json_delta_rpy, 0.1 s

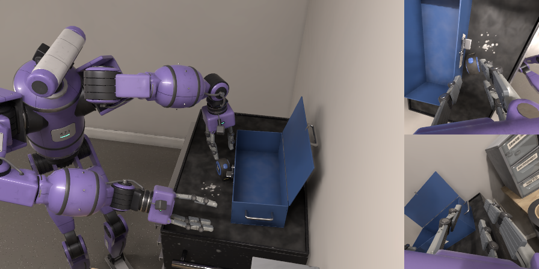R 687 215 1093, 58 77 -26, 34 -52 -78, 50. L 473 427 1093, 4 12 -99, -31 -94 -12, 50. Camera 1258 -191 1955, -64 44 -63, 56 83 0

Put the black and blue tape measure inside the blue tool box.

{"left": {"position": {"x": -0.3, "y": 0.0, "z": -5.2}}}
